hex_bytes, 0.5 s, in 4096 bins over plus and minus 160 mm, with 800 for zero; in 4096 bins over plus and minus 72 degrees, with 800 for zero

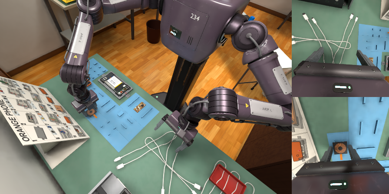R -252 701 369, 0 100 0, 68 0 73, 52. L 122 594 195, -38 91 -18, -70 -15 70, 110. Base. Camera 719, 5 83 55, 100 -6 0

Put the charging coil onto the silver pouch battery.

8078088018027FB7F6ACB800800800800800800000800800800
